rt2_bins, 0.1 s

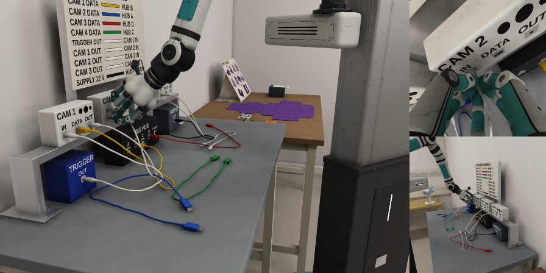R 275 633 172, 52 53 -67, -47 -48 -74, 10, tips 0 -11 144, 10 -1 144, 8 11 146, -8 12 146, -11 -1 144. Base. Camera -702 871 401, 85 -45 -29, -47 -88 0

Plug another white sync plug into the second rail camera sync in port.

0 127 127 128 128 128 128 241 128 128 128 127 128 127 128 128 128 128 128 128 128 128 128 128 128 128
